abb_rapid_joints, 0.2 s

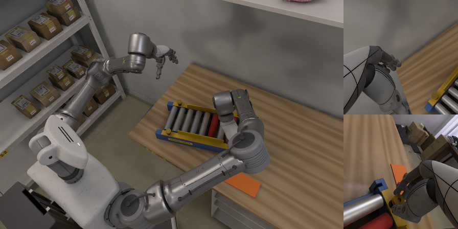R joints 98 56 -108 81 -79 102 -17, 587 -318 99, 0 0 -100, -58 -81 0, 18, tips 16 32 134, 26 66 135, 6 66 134, -11 47 60. L joints 82 37 -39 111 59 -116 72, 641 68 348, 0 0 -100, -100 0 0, 104, tips 9 10 133, 25 -112 135, 7 -113 135, -11 -113 131. Torso joints 629. Base. Camera 59 -505 1103, 41 43 -80, 59 -80 -12
T_ROB_R: MoveAbsJ [97.5,56.0,-108.0,81.3,-78.9,102.2,-16.9], vmax, fine, tool0;
T_ROB_R: g_MoveTo 18.2;
T_ROB_R: Set_thumb [15.5,31.9,133.7];
T_ROB_R: Set_index [26.4,66.2,135.3];
T_ROB_R: Set_middle [6.2,66.4,134.3];
T_ROB_R: Set_ring [-10.6,47.0,60.2];
T_ROB_L: MoveAbsJ [82.1,36.7,-38.6,110.8,59.4,-115.6,72.0], vmax, fine, tool0;
T_ROB_L: g_MoveTo 103.7;
T_ROB_L: Set_thumb [8.8,9.9,133.1];
T_ROB_L: Set_index [24.9,-112.5,134.8];
T_ROB_L: Set_middle [6.5,-112.6,135.3];
T_ROB_L: Set_ring [-11.3,-113.2,131.3];
Set_torso [629.4];
Set_base [0.0,0.0,0.0];

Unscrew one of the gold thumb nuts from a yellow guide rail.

T_ROB_R: MoveAbsJ [100.0,57.9,-108.8,89.5,-88.4,97.6,-29.8], vmax, fine, tool0;
T_ROB_R: g_MoveTo 3.6;
T_ROB_R: Set_thumb [17.6,61.1,122.7];
T_ROB_R: Set_index [22.9,48.9,128.6];
T_ROB_R: Set_middle [5.8,54.1,128.4];
T_ROB_R: Set_ring [-10.6,47.1,60.3];
T_ROB_L: MoveAbsJ [82.2,36.7,-38.7,110.7,59.4,-115.6,72.0], vmax, fine, tool0;
